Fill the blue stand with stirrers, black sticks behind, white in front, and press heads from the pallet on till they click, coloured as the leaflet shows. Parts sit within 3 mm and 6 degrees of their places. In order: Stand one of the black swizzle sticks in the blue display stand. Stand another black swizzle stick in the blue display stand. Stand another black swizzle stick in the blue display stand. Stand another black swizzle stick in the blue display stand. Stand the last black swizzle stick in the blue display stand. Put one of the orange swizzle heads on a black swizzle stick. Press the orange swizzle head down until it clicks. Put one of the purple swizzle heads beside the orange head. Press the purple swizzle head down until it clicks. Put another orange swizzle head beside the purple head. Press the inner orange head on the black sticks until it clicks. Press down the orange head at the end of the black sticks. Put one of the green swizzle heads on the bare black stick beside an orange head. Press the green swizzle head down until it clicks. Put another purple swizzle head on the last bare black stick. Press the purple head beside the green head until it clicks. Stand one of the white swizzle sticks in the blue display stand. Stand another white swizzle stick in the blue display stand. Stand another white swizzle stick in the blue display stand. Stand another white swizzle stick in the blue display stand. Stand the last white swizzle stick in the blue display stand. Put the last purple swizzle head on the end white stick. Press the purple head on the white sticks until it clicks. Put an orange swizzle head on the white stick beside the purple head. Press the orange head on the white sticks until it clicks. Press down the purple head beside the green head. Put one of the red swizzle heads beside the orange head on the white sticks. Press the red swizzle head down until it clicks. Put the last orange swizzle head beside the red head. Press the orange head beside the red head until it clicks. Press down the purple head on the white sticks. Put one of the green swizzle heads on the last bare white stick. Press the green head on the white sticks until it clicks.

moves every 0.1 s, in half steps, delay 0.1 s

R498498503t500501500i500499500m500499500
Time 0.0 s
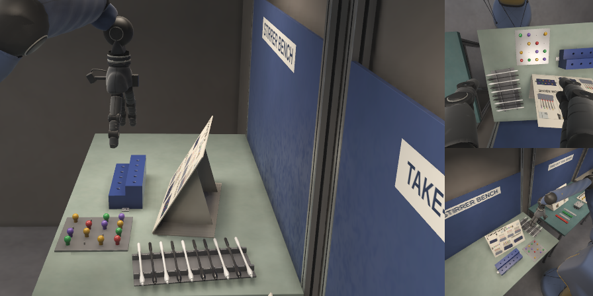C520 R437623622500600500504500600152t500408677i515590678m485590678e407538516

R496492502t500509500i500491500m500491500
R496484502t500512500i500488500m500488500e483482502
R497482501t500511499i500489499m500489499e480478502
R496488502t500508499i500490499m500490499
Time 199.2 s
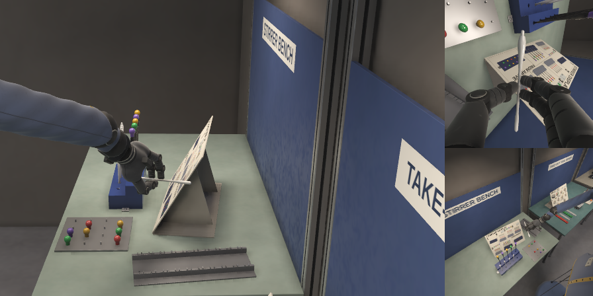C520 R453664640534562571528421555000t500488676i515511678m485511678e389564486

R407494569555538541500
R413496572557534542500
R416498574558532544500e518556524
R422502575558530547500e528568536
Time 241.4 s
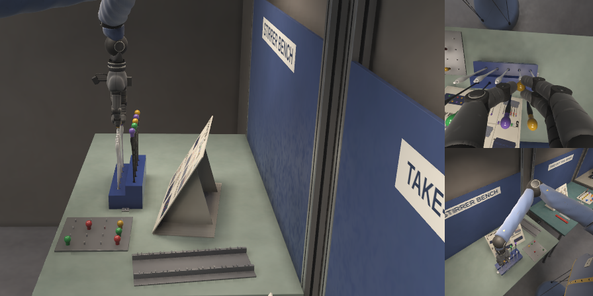C520 R416652737500600500492500600006t500485677i515513678m485514678e439520643

R503498499t500501500m500499500
Rt500499500i500501500m500501500
Rt500498500i500503500m500502500
Rt500496500i500504500m500504500
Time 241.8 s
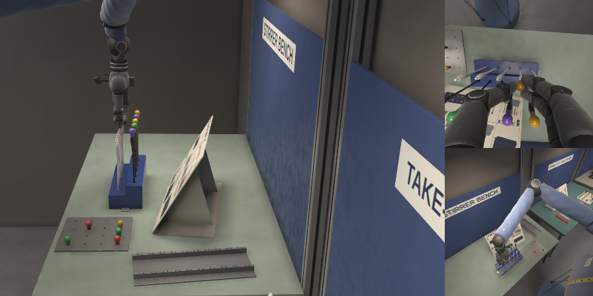C520 R417652737500600500492500600007t500484677i515513677m485515678e440520642

Rt500496500i500505500m500504500
R497498501t500496500
Rt500498500
Ri500501501
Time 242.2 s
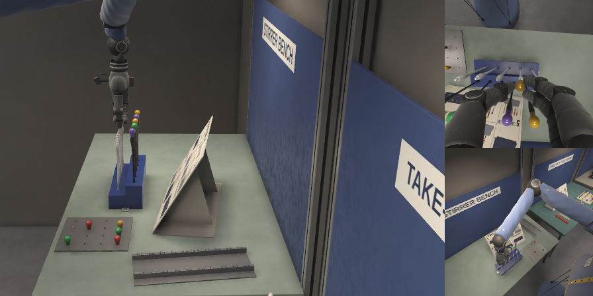C520 R417652737500600500492500600016t500480677i515518677m485519678e440520642

R497496501
R497494501
hold
hold
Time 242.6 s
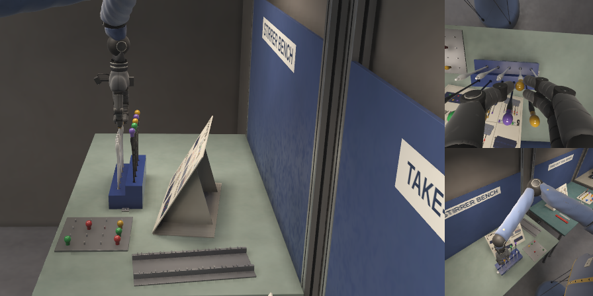C520 R417652737500600500492500600017t500479677i515519678m485519678e440519642

hold
R498500499m500499500
R499502497t500505500i500495500m500495500
Rt500506500m500494500
R498498499t500506500i500494500m500494500
Rt500506500i500494500m500494500
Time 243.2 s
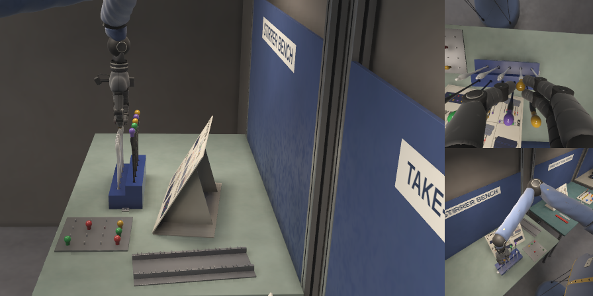C520 R417652736500600500492500600009t500484677i515515678m485515679e440520642

Rt500503499i500498499m500498499
Rt500504498i500498498m500498498
hold
R494498503
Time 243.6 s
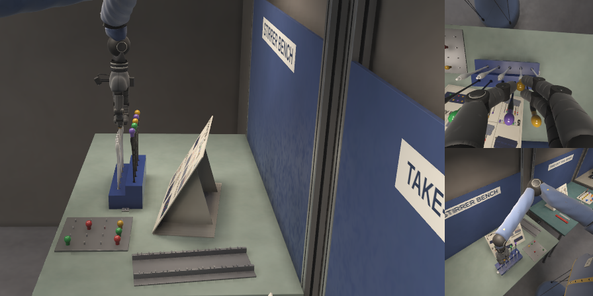C520 R417652736500600500492500600007t500485677i515514678m485514678e440520642

R490498506m500497499
R486498508
R486498508
R489498507
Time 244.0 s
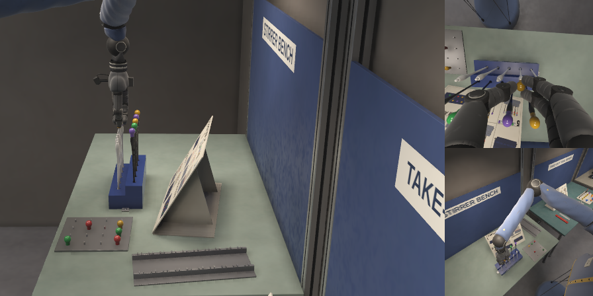C520 R416652737500600500492500600007t500485677i515514678m485514678e439520643

R490498506
hold
hold
R500498500
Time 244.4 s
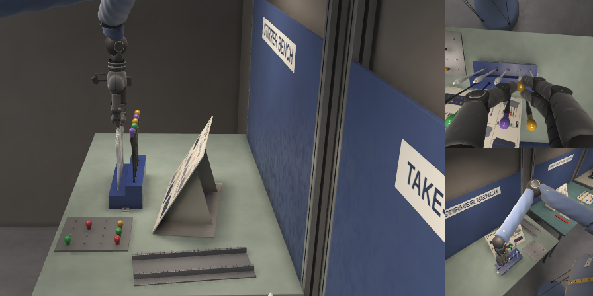C520 R415652738500600500492500600006t500485677i515513678m485514678e439520644

R505498499
R509498496
R509498496t500502499i500499500
Rt500501500m500499500
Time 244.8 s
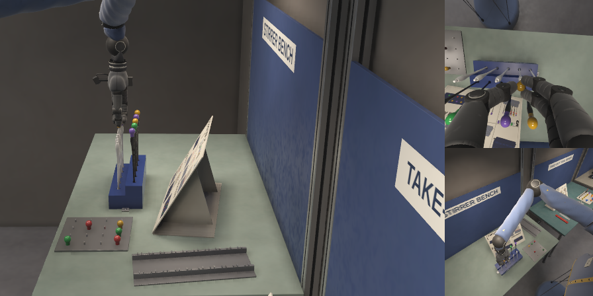C520 R416652737500600500492500600006t500485677i515513677m485514678e440520642

Rt500499500i500501500m500501500
Rt500498500i500503500m500502500
Rt500496500i500504500m500504500
Rt500496500i500505500m500504500
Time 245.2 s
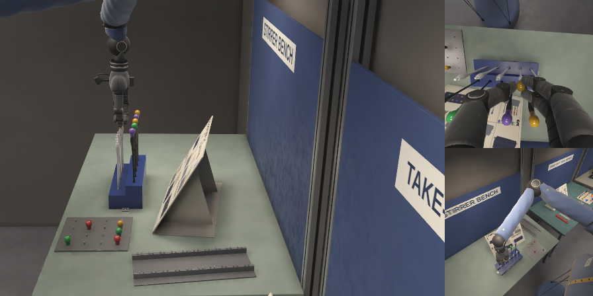C520 R417652737500600500492500600009t500484677i515515677m485516678e440520642

Rt500496500i500503500
Rm500501500
R497498501
R497496501
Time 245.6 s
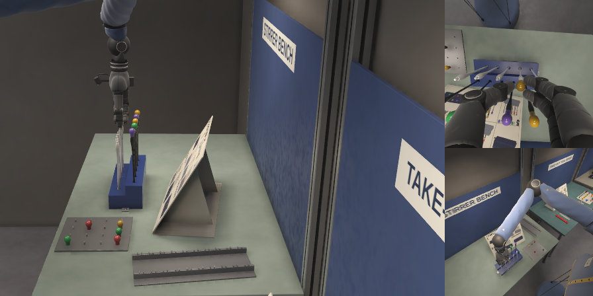C520 R417652737500600500492500600017t500479677i515518678m485519678e440520642

hold
hold
R497496501
hold
hold
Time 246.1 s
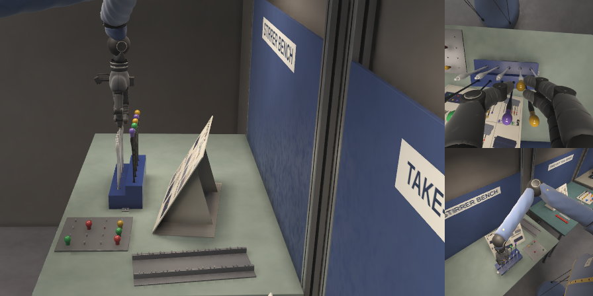C520 R417652737500600500492500600017t500479677i515518678m485519678e440520642

Rt500505500i500497501m500495500
Rt500506500i500496501m500494500
Rt500506499i500496500
R496498502t500506500i500494500m500494500
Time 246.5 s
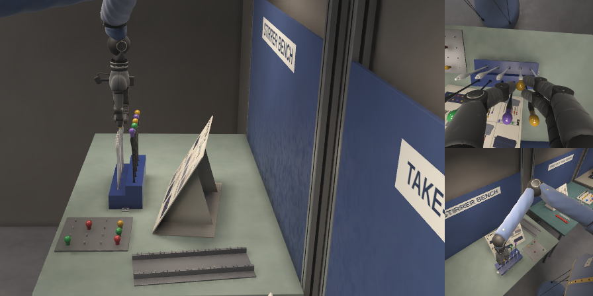C520 R417652737500600500492500600008t500484677i515515678m485514678e440520642

Rt500501500i500494500m500494500
Rt500502499i500499499m500498499
Rt500506497i500497498m500497498
Rt500510495i500495497m500495497
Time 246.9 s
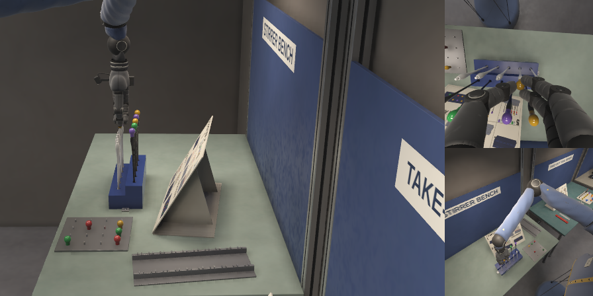C520 R417652737500600500492500600005t500485677i515513678m485512678e440520642

Rt500510495i500493497m500494497
R497502501i500492497m500494498
R497506501t500508497
R497508501
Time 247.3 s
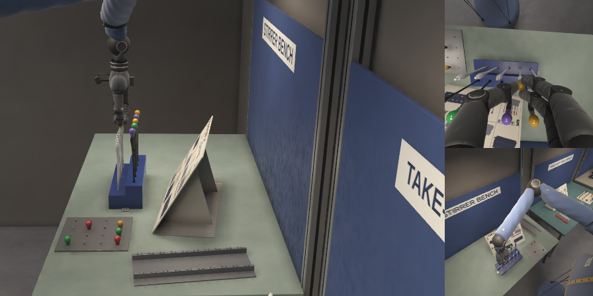C520 R417652737500600500492500600002t500488675i515513678m485511677e440520642

R497512501
R497516501e501508503
R497518501
hold
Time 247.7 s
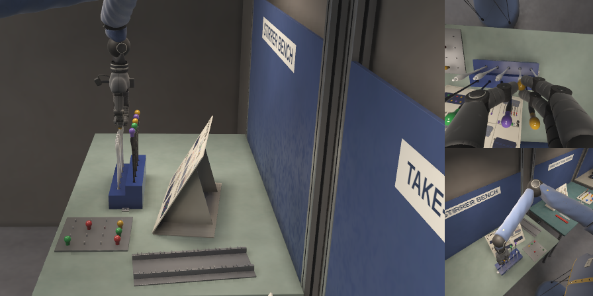C520 R417654737500600500492500600001t500488675i515513678m485510677e440521643

hold
hold
R496508502
R496506502t500506498i500494498m500497499
R496506502t500502499i500498499m500499499
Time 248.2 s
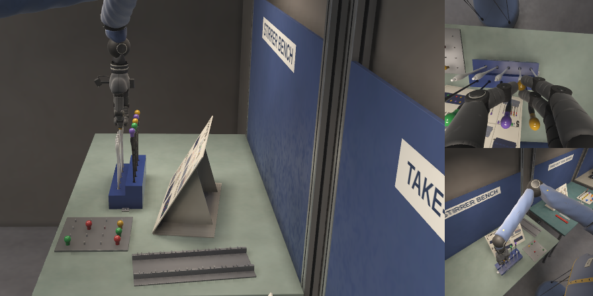C520 R417654737500600500492500600001t500488675i515513678m485510677e440521643

R496506502t500499500i500501500m500501500
Rt500498500i500502500m500502500
Rt500497500i500503500m500503500
hold
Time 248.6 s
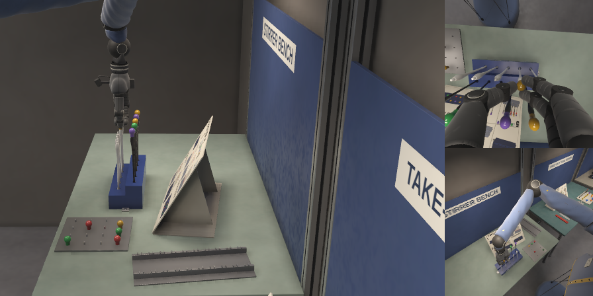C520 R417654737500600500492500600007t500485676i515515677m485512677e440521643

R496500502
R496494502m500502501
R495486501t500499500i500502501m500503501
R496470500i500503501m500503501
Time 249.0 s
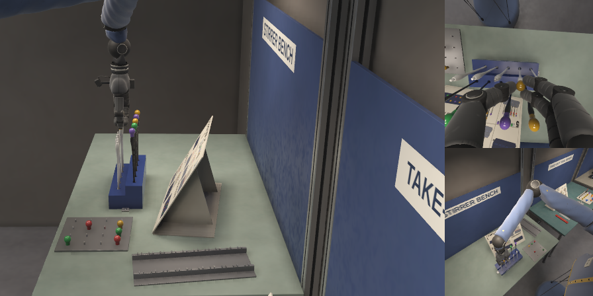C520 R417653738500600500492500600010t500483676i515517678m485514677e439521643

R498454496t500496500i500504500m500506500
R498434483t500496500i500503500m500505500
R500420463t500496501m500504500e499444453
R509412440
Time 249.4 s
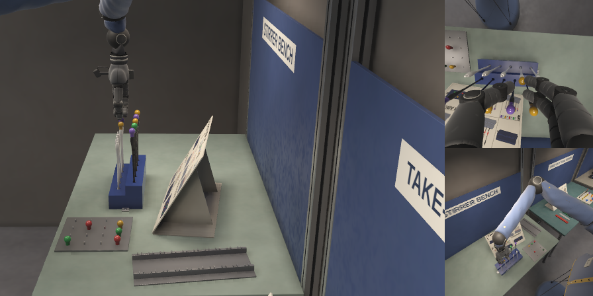C520 R417641734500600500492500600018t500479676i515520678m485520678e439512637

R517416422
R530432404t500499500
R542452395e507468387
R550484393e508486389
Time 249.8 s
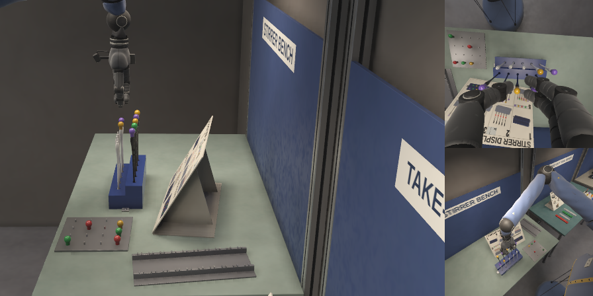C520 R423627715500600501492499600020t500478676i515520678m485520678e440502615

R552510396e508506397
R542538414e512528415
R529552434498500499500e512536442
R517556459e512536468
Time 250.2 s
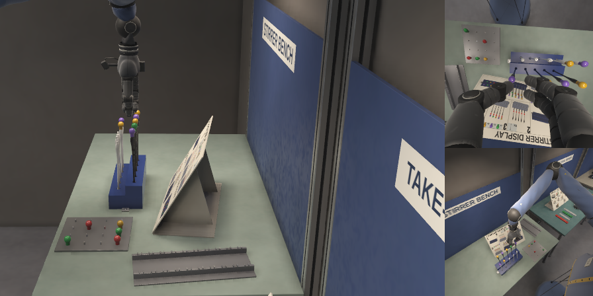C520 R433633696500600501492499600020t500478676i515520678m485520678e442506597

R505546480
R499524495
hold
R497498501
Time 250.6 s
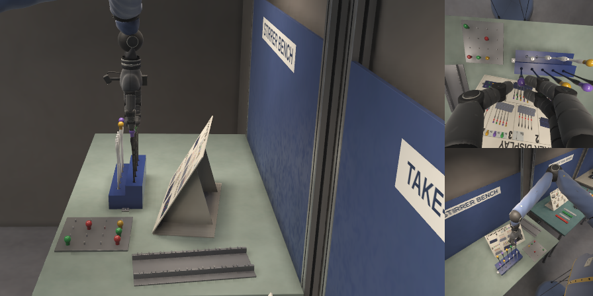C520 R434640693500600500492500600020t500478676i515520678m485520678e443510596

hold
R497500501
R495508501
R493516505
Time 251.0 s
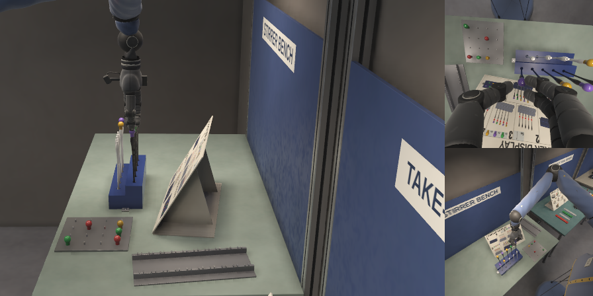C520 R434641693500600500492500600020t500478676i515520678m485520678e444510596

R494518506
R496514502
R497508501
hold
